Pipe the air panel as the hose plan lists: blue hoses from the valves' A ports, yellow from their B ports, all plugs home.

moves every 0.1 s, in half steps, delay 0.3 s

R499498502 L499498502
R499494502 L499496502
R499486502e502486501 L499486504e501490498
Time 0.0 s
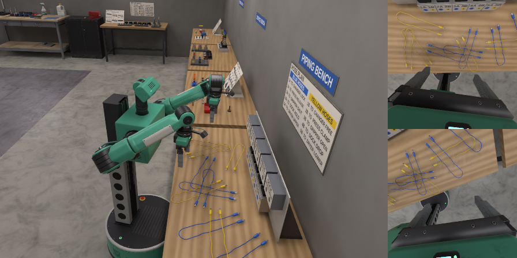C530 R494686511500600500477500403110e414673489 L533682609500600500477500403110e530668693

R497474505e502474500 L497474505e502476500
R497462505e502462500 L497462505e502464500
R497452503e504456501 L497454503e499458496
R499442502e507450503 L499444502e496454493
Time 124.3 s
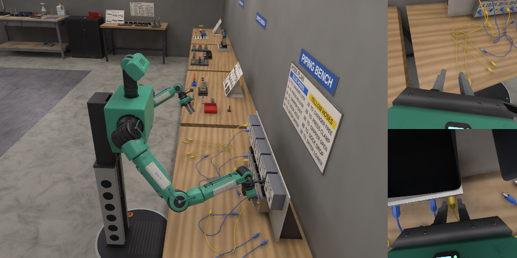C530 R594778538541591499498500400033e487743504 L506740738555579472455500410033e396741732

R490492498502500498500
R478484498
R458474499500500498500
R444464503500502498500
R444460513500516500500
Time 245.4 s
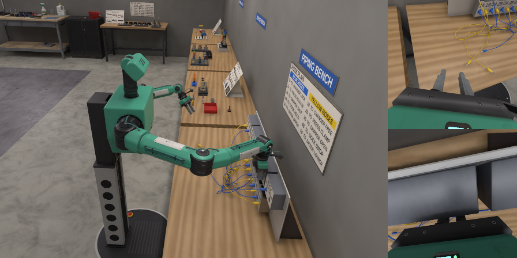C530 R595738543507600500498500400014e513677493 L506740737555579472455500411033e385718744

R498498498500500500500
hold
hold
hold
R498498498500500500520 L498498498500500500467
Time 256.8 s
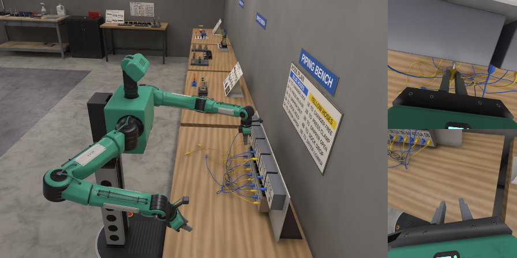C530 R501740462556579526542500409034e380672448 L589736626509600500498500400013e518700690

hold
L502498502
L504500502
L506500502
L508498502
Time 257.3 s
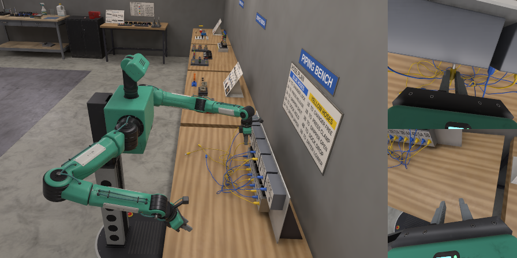C530 R501740462556579526542500409034e380672448 L590736626509600500498500400013e518700689

L508496502
L508498502
L508498502
L508498502
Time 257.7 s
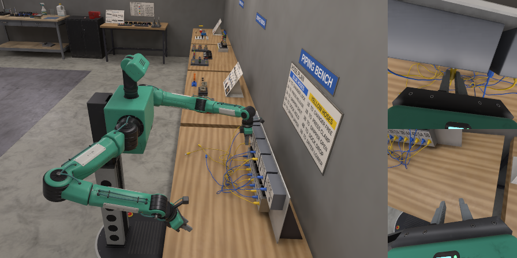C530 R501740462556579526542500409034e380672448 L591736626509600500498500400013e519699688

L508498502
L510498502
L510496502
L512496502
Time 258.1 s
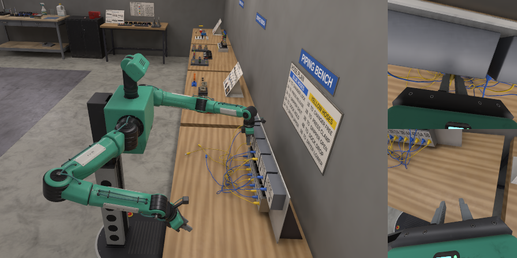C530 R501740462556579526542500409034e380672448 L593737626508600500498500400013e519699686

L512496502
L512496502
L514496502
L518496502
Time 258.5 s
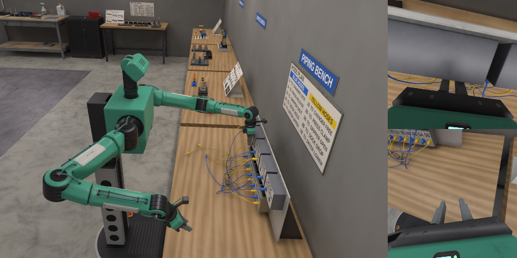C530 R501740462556579526542500409034e380672448 L595737626508600500498500400013e520698684

L518496502
L500500502500500500500
L500498502500500498500
hold
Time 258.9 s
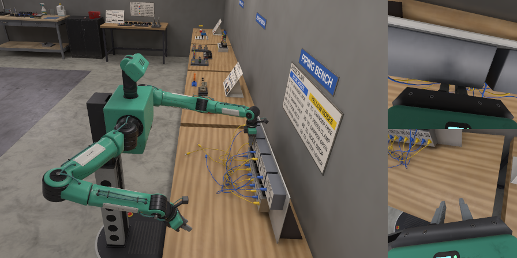C530 R501740462556579526542500409034e381672448 L597737626507600500497500400013e520697682

hold
hold
hold
L498498502500500500500
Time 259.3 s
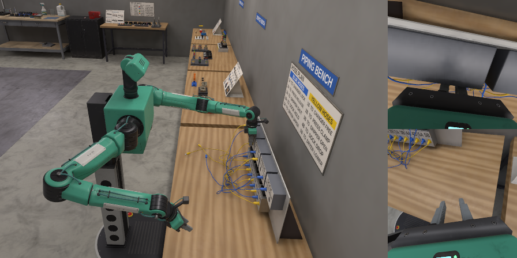C530 R501740462556579526542500409034e381672448 L597737626507600500497501400013e520697683

hold
hold
hold
hold
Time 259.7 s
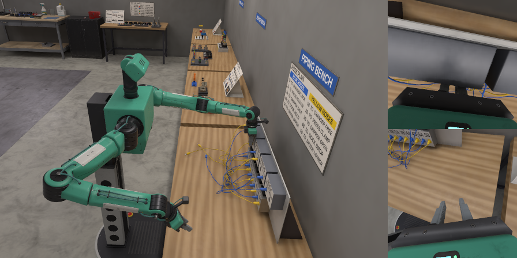C530 R501740462556579526542500409034e380672448 L597737626507600501497501400013e520697683

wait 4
L498498502500500500520
hold
hold
hold
L490494502498500498500
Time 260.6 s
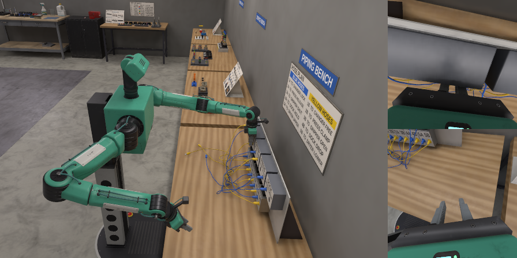C530 R501740462556579526542500409034e380672448 L597737626507600501498501400033e520697683

L478486504498500496500
L462476507
L442466507
L428470511500512498500
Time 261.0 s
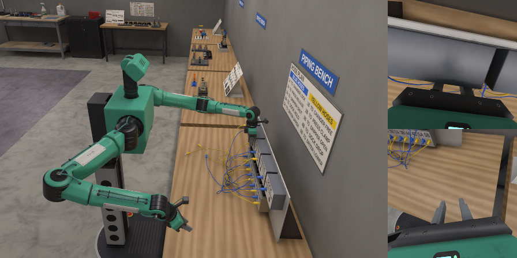C530 R501740462556579526542500409034e380672448 L596736626508600500498500400033e520698685

L420488523500530496500
L423508533498544496500
L429524537498552496500
L435530537498556496500e459520573
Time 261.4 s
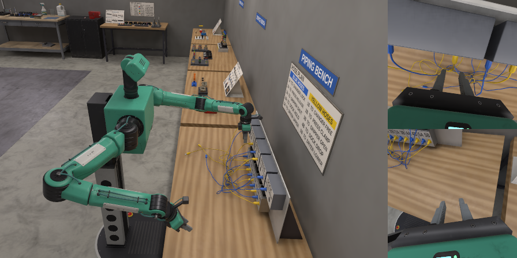C530 R501740462556579526542500409034e380672448 L583730627510599500491500400033e516701696

L437534537498556496500e457516571
L435536537496556496500e453516569
L437536537496556496500
L437536537496556496500
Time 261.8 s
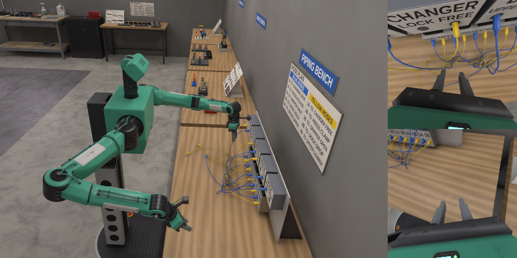C530 R501740462556579526542500409034e380672448 L569735634513599494455500411033e507705712

L437536537494554496500
L437534537494554496500
L435532537494554498500
L435534537494556498500
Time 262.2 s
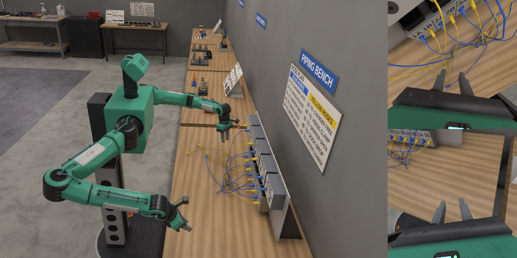C530 R501740462556579526542500409034e380672448 L554744643512598485420500440033e495709726

L433534537494556498500
L433534537494556500500
L435532535494554500500
L435534537492554500500
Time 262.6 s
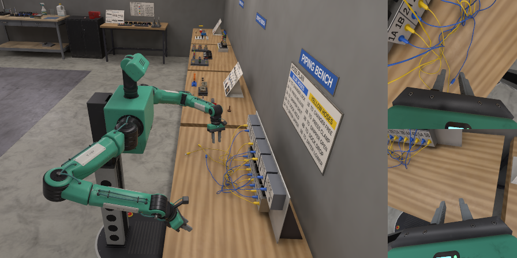C530 R501740462556579526542500409034e381672448 L542751649507597478404500472033e482709738

L433534537492554502500
L433534537494556502500
L431534537494556502500
L431532539494554502500
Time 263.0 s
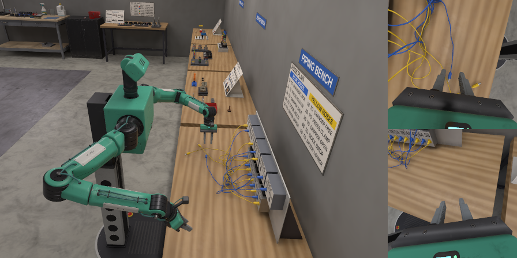C530 R501740462556579526542500409034e381672448 L528758656497596472401500511033e471708746

L433532539494554504500
L435532537494552504500
L443530533496546504500
L450526529496540502500
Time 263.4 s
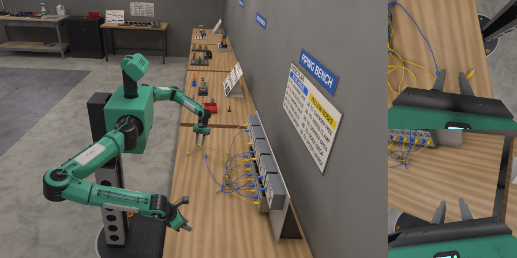C530 R501740462556579526542500409034e381672448 L514765664484595472413500550033e462705751

L460526525498534502500
L468526519498526502500
L478526512500518502500
L488520508500510502500
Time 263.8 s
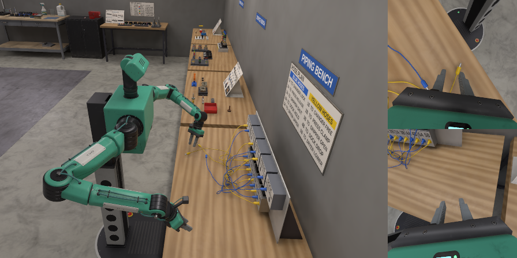C530 R501740462556579526542500409034e381672448 L502772671473593476434501575033e457704753

L494510504
L496502502
hold
hold
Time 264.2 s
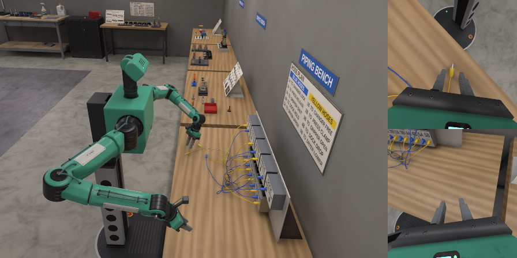C530 R501740462556579526542500409034e381672448 L499777673469593478443500582033e457705753

hold
hold
L498500500e506494500
L498500498
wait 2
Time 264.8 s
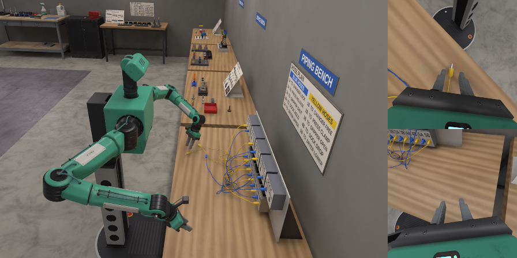C530 R501740463556579526542500409034e381672448 L498777673469593478443500582033e457705753

hold
L500512502
L500526504
L500538504
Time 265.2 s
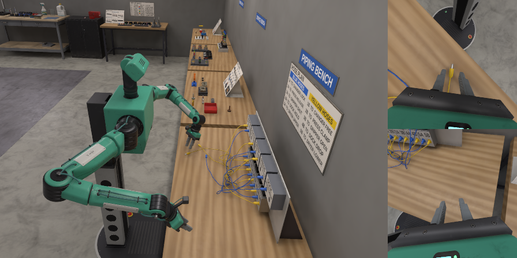C530 R501740462556579526542500409034e381672448 L498777672469593479443500582033e457704753

L502544504500498498500
L502542502
L500536502
L498528502
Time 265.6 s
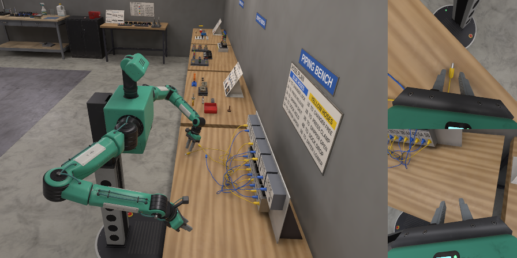C530 R501740462556579526542500409034e381672448 L499785673469593478443500582033e457707752

L498522502
hold
hold
hold
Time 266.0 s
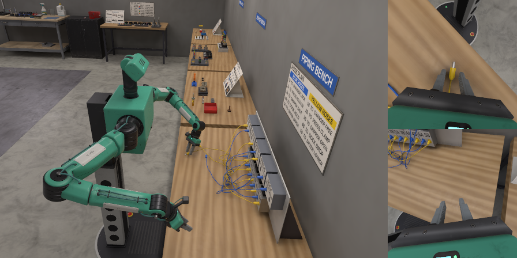C530 R501740462556579526542500409034e381672448 L499791673470593478442500582033e458710751

L498502502500500500467
hold
hold
hold
L498500502
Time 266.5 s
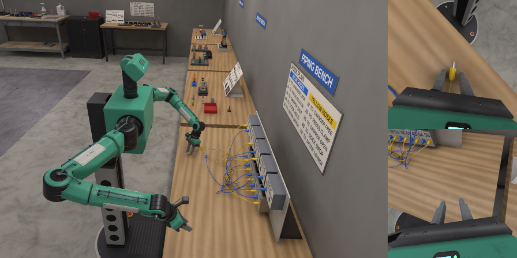C530 R501740462556579526542500409034e381672448 L499791673470593478442500582013e458710751

L500486502
L504466504
L508440504500498500500
L510424496500494502500
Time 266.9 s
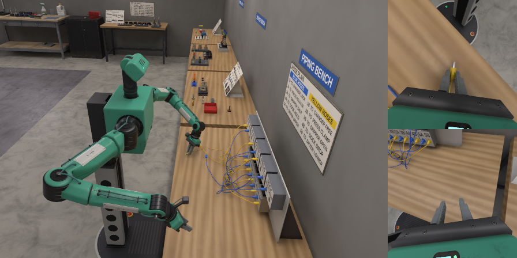C530 R501740462556579526542500409034e381672448 L499791673470593478442500582013e458710751

L513424464502478504500
L513436428506462506500
L512452402508452506500
L512464392506446508500
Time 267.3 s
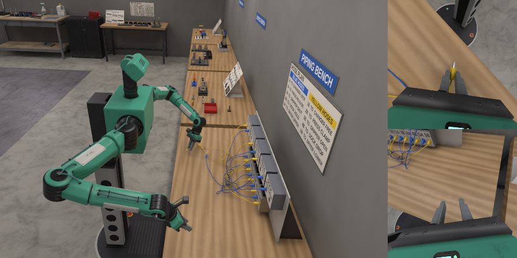C530 R501740463556579526542500409034e381672448 L501778673470593478439499579013e459706752

L510468390504444510500e559536451
L510468388504444510500e561536447
L512470390504444510500e561536441
L514470392502444510500
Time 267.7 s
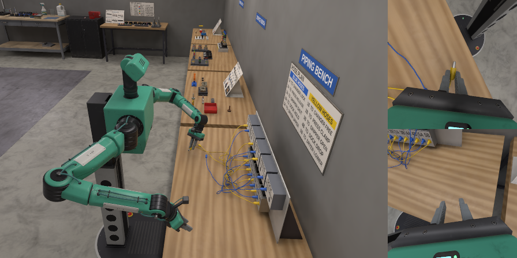C530 R501740462556579526542500409034e381672448 L505769652474592472415492552013e470713744

L522468396500444510500
L532466399500444510500
L542464403500444510500
L548462405498444510500
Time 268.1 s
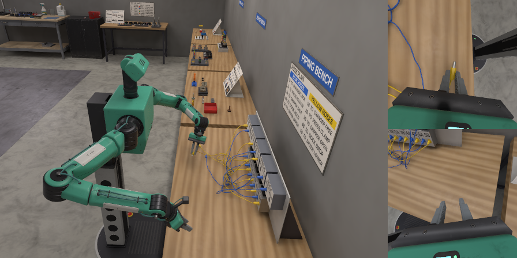C530 R501740462556579526542500409034e381672448 L509762625481591464402483509013e483721730

L548462405496444510500
L548462407496444510500
L548462405494444508500
L548464405494444508500
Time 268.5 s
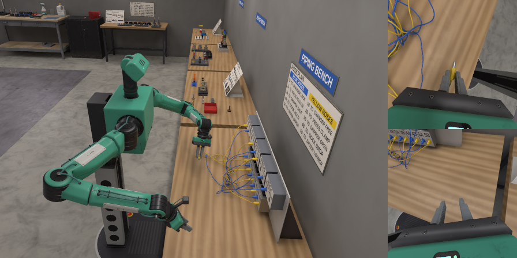C530 R501740462556579526542500409034e381672448 L518755607488590459406476474013e495725714

L550464405492444508500
L553464413492444506500
L567464425492444506500
L581462439490444504500
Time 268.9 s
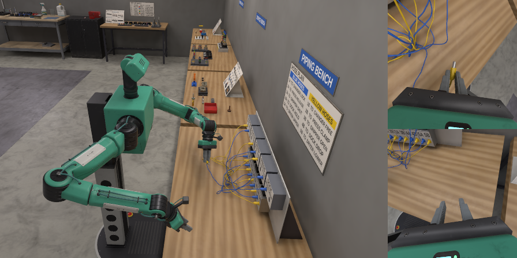C530 R501740462556579526542500409034e381672448 L529747586500588453426469440013e504727695

L593466452490444504500
L601468460490444502500
L607468464490444502500e521478438
L607468468490448500500e521472438
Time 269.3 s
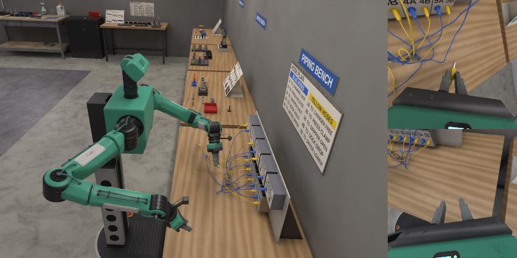C530 R501740462556579526542500409034e381672448 L544740571516586451457461418013e509726679

L604482478492460498500e517474448
L598498488494476498500
L584508497496488498500
L568510501
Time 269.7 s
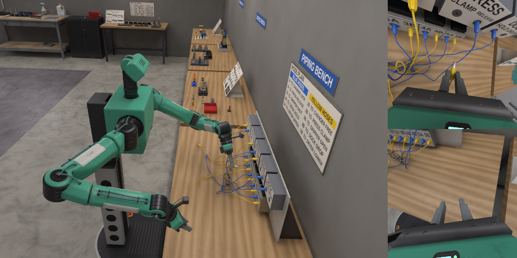C530 R501740462556579526542500409034e380672448 L567734563532583455492455411013e513721666

L550510505
L534506505
L518502506
hold
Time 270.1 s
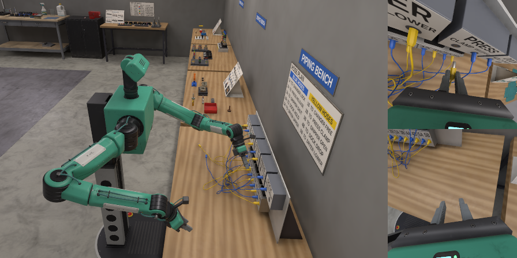C530 R501740462556579526542500409034e380672448 L584736561536582456499453412013e515718660

hold
hold
hold
hold
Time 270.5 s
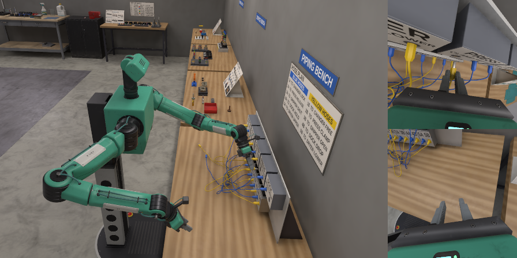C530 R501740462556579526542500409034e380672448 L588737561536582456498453412013e515717659

hold
L498498504
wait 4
L502496500
L506496498
L508498500
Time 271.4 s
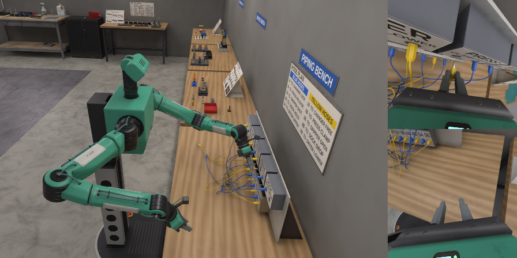C530 R501740462556579526542500409034e380672448 L588737562536582456498453412013e515717659

L508498500
L508496502
L508496502
L508496502
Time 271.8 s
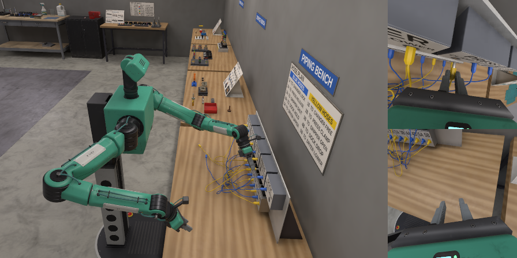C530 R501740462556579526542500409034e380672448 L590737561536582456498453412013e516716658

L508498502
L510498502
L510498502
L510498502
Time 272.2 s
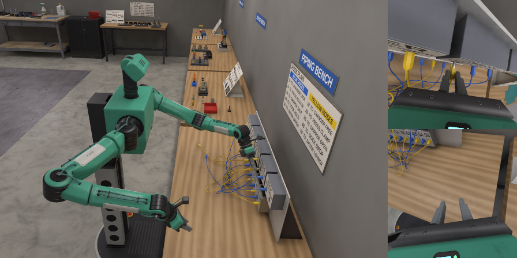C530 R501740462556579526542500409034e380672448 L592737561536582456498453412013e516715657

L512498502
L512498502
L514498502
L516498502
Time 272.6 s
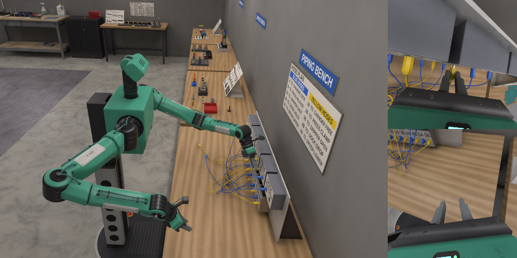C530 R501740462556579526542500409034e380672448 L594737561536582456498453412013e516714656

L518498502
L518498502
L500498502500500498500
hold
